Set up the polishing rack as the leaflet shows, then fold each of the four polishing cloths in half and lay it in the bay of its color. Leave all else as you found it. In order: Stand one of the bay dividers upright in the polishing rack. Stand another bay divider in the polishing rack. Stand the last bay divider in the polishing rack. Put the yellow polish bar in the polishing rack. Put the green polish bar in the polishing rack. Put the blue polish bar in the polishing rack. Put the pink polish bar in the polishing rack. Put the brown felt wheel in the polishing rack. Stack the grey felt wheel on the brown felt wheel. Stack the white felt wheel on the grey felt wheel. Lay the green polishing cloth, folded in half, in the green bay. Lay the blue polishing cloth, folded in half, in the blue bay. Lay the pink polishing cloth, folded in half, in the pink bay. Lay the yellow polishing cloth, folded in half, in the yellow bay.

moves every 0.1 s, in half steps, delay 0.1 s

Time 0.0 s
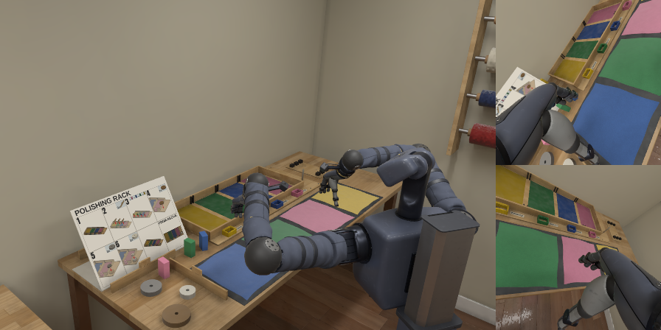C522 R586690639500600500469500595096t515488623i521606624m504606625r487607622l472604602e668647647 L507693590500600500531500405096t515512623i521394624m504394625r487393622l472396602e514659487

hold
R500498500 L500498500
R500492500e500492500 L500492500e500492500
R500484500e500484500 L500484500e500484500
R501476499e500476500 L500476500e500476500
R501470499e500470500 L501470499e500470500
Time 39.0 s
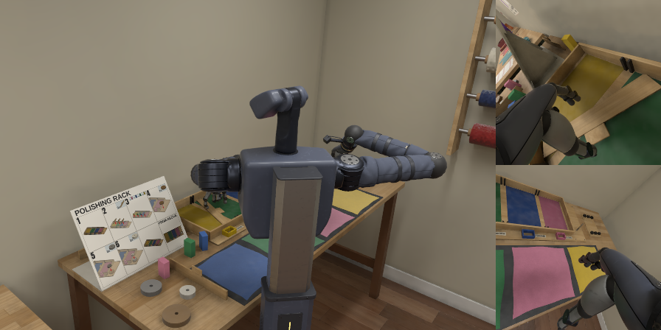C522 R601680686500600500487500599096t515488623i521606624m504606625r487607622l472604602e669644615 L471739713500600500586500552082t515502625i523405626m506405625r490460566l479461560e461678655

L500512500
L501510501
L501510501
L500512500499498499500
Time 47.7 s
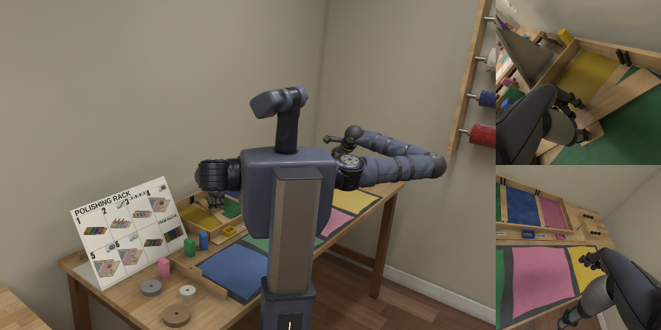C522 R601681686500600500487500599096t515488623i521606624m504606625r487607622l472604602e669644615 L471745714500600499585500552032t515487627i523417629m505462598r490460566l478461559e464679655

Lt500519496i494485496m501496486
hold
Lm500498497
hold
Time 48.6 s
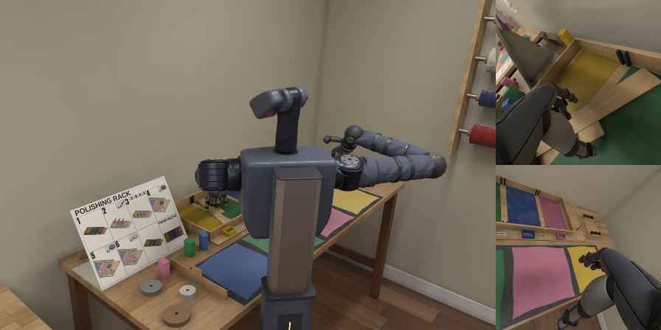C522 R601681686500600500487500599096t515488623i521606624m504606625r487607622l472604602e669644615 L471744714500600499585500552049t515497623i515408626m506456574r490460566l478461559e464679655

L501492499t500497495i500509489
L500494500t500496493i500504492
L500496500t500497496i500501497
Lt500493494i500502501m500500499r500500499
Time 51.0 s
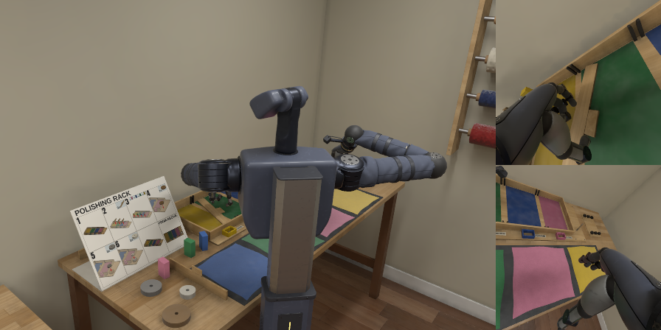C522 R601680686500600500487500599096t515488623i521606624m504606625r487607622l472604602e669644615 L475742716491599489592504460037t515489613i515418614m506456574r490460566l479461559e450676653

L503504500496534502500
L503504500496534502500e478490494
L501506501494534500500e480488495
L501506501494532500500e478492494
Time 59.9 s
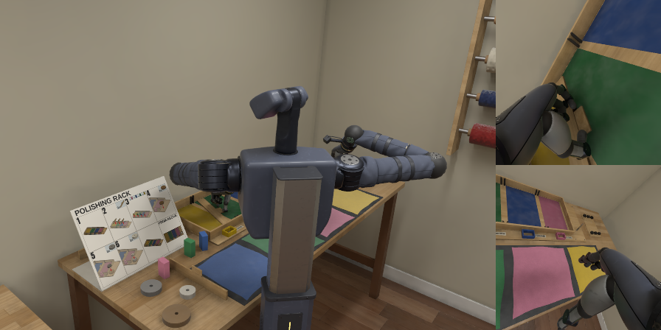C522 R601680686500600500487500599096t515488623i521606624m504606625r487607622l472604602e669644615 L476749717482598488553500415024t516480608i516426608m506455565r490458558l479459553e441675649

Lt501495497i501505498m500500498r500499498l500499499
hold
Lt500503501i500500502m500501505r500501504l500501504
Lt500499502i500503502m500501511r500503510l501503508
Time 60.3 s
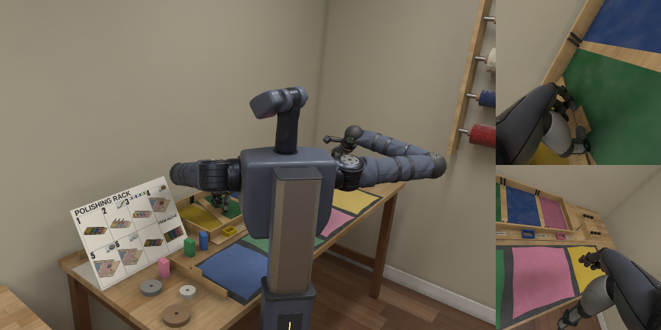C522 R601680686500600500486500599096t515488623i521606624m504606625r487607622l472604602e669644615 L476749717482598488553500415016t517475605i518432606m506455563r490457556l478458551e441675649

hold
Lt500496500i500505500
Lt501496500i501505500
Lt501496500i501505500
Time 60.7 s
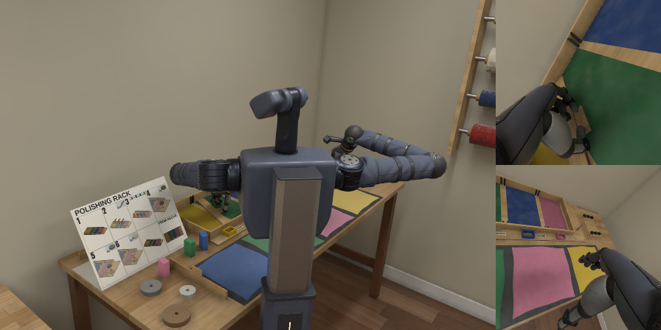C522 R601681686500600500487500599096t515488623i521606624m504606625r487607622l472604602e669644615 L476749717482598488553500415013t517474607i517435608m506457574r490460566l479461559e441675649

Li501505500
Lt500497500i500505500
Lt500497500i500505500
Lt500497500i500505500
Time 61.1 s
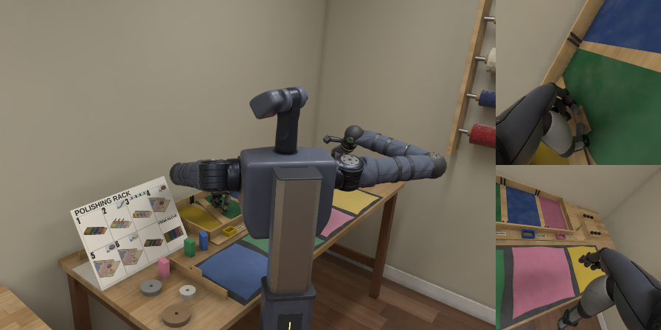C522 R601681686500600500487500599096t515488623i521606624m504606625r487607622l472604602e669644615 L476749717482598488553500415007t518470607i518440608m506456574r490460566l479461559e441675649

Lt500496500i501505500
L500496500500502500500t500507499i499489499
L499484499500506500500t499515500i498479499
L499478499500514497500t498517502i497478500
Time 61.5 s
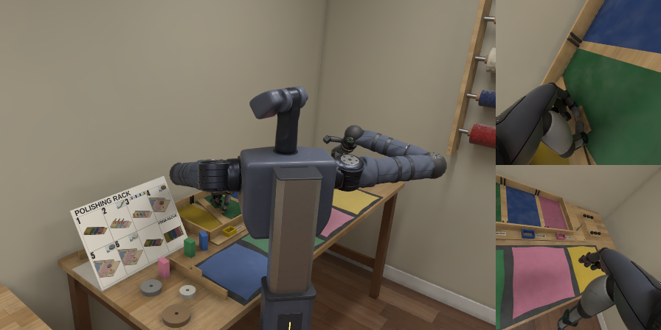C522 R601681686500600500487500599096t515488623i521606624m504606625r487607622l472604602e669644615 L476749717482598489552500415002t517467607i519443608m506456574r490460566l479461559e440675649

L499482501498524496500t498512502
L499486501498532496500t499506501
L496486502500536494500
L494486500500536494500t500501499
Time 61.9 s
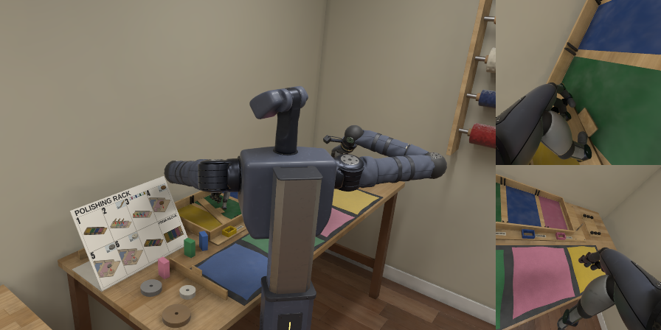C522 R601681686500600500486500599096t515488623i521606624m504606625r487607622l472604602e669644615 L476744717483598491533498406031t516485608i516422608m506456574r490460566l479461559e433671646

L493486499500534494500e465478482
L492486500500534494500
L490486502498534493500
L490490502497534495500
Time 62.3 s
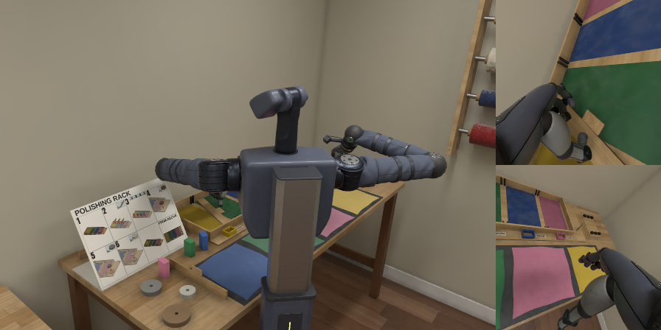C522 R601680686500600500486500599096t515488623i521606624m504606625r487607622l472604602e669644615 L474742718485599495510497401031t516485608i516421608m506456574r490460566l479461559e427668643

L489492503498536496500
L488494505500536494500
L486496504498534493500
L486500504498534493500
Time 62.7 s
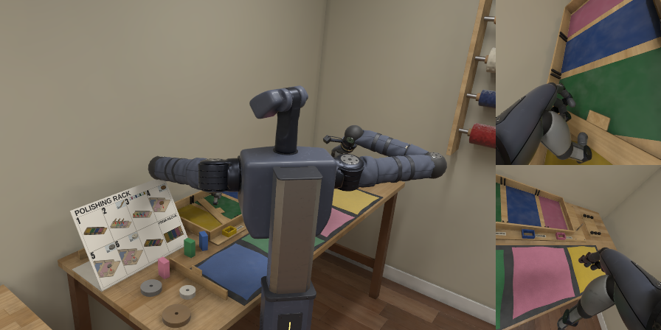C522 R601681686500600500487500599096t515488623i521606624m504606625r487607622l472604602e669644615 L472740718488599498479495402031t516485608i516421608m506456574r490460566l479461559e421664638

L483504504500534494500
L486504504500536494500
L486504504498536496500e496488499
L486506504498534496500e499494501
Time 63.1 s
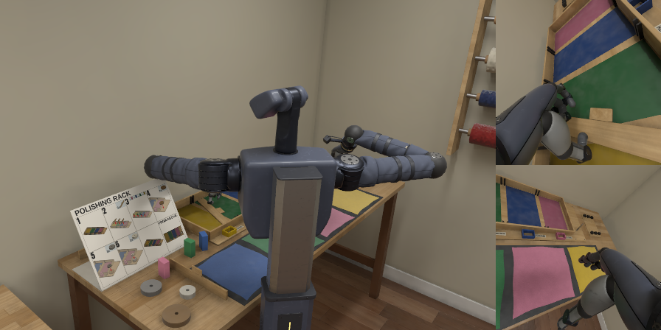C522 R601681686500600500487500599096t515488623i521606624m504606625r487607622l472604602e669644615 L469740719492600499454496411031t516485608i516421608m506456574r490460566l479461559e419662637

L487510502500534494500e501508499
L489510503498536493500
L492512503498536493500
L494514500500536494500
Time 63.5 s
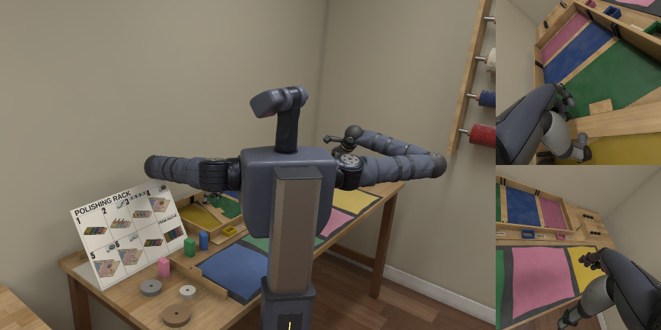C522 R601680686500600500486500599096t515488623i521606624m504606625r487607622l472604602e669643615 L466742720495600500435497424031t516485608i516421608m506456574r490460566l479461559e419664637

L497514500498536496500
L497516500498532496500
L497520500500520497500
L497518500501510499500
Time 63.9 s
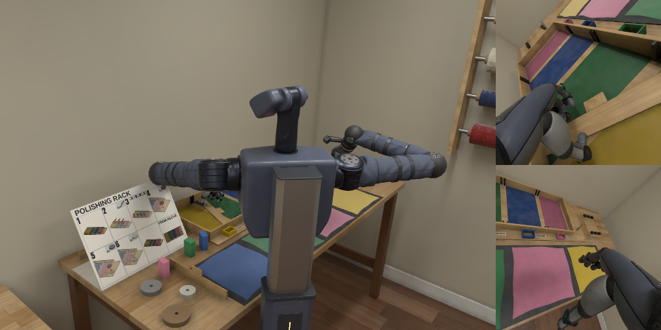C522 R601681686500600500487500599096t515488623i521606624m504606625r487607622l472604602e669643615 L465746720500600500416500445031t516485608i516421608m506456574r490460566l479461559e424672638

hold
L500502500
hold
hold
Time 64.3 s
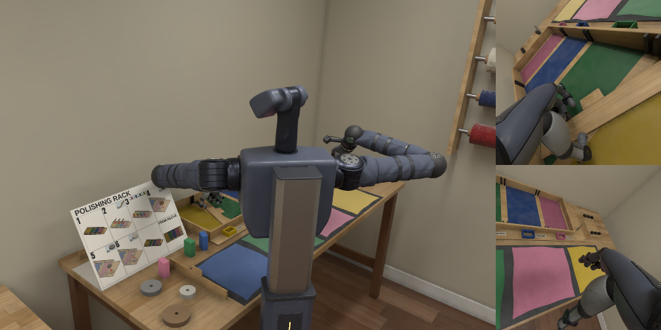C522 R601680686500600500487500599096t515488623i521606624m504606625r487607622l472604602e669643615 L465748720500600500415500448031t516485608i516421608m506456574r490460566l479461559e425673639

Le497490506
Le498474511
Le499466516
Le502464515
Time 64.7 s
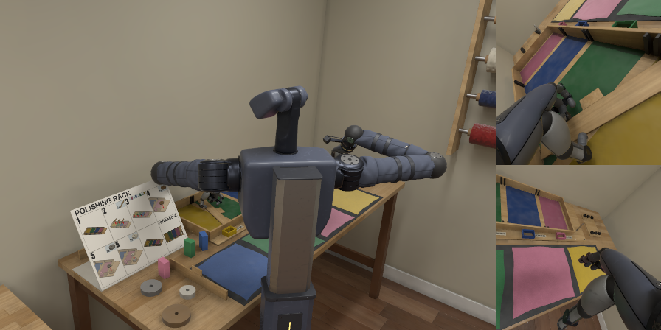C522 R601680686500600500487500599096t515488623i521606624m504606625r487607622l472604602e669644615 L465748720500600500415500448031t516485608i516421608m506456574r490460566l479461559e425668641

Le504466517
Le507466517
Le509468516
Le511468515
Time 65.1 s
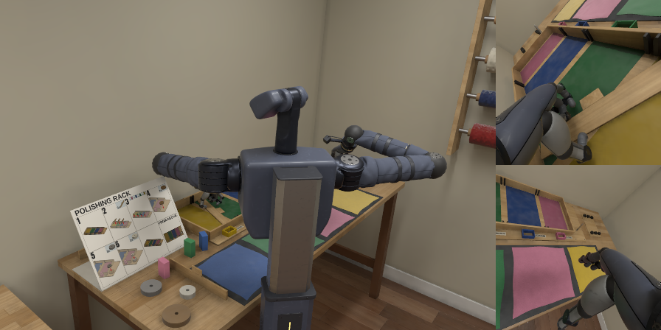C522 R601680686500600500487500599096t515488623i521606624m504606625r487607622l472604602e669644615 L465748720500600500415500448031t516485608i516421608m506456574r490460566l479461559e425663643

Le512470516
Le514472518
Le515474516
hold
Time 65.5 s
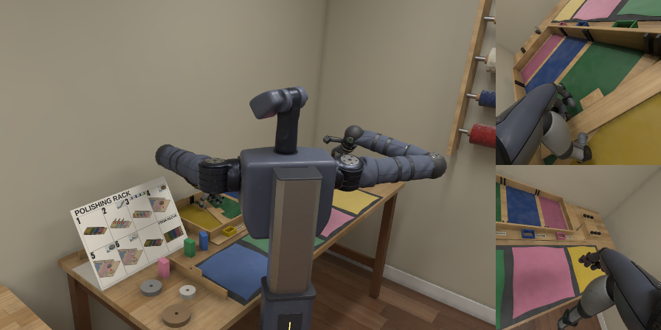C522 R601681686500600500487500599096t515488623i521606624m504606625r487607622l472604602e669644615 L465748720500600500415500448031t516485608i516421608m506456574r490460566l479461559e428656647

Le506492505
hold
hold
hold
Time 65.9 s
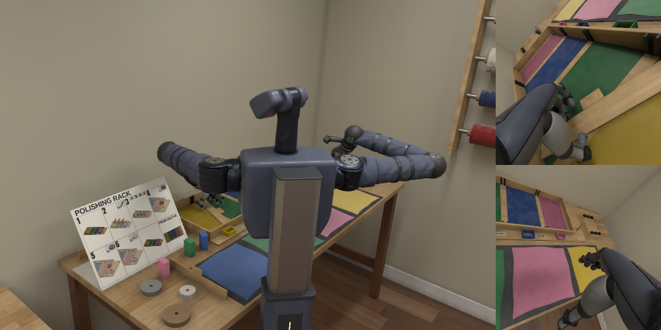C522 R601681686500600500486500599096t515488623i521606624m504606625r487607622l472604602e669644615 L465748720500600500415500448031t516485608i516421608m506456574r490460566l479461559e430653648

L499502499
L496504499
L493506499
L494508497
L499510499e496518496
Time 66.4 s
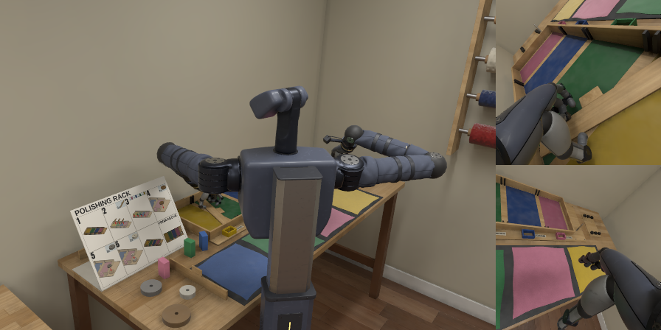C522 R601681686500600500487500599096t515488623i521606624m504606625r487607622l472604602e669644615 L464749720500600500415500448031t516485608i516421608m506456574r490460566l479461559e429654648

L500510500e497520495
L499508501e500514497
L499504501e500510497
L501506499e499512499
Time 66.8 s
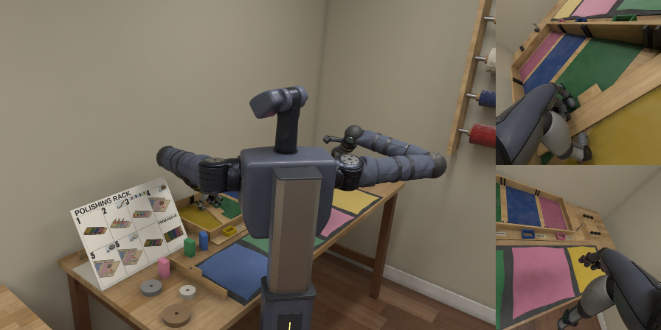C522 R601681686500600500486500599096t515488623i521606624m504606625r487607622l472604602e669644615 L464751720500600500415500448031t516485608i516421608m506456574r490460566l479461559e429658647

L500504500e499510499
L499506499e499512499
L500506500e500510497
L500508500e500512497
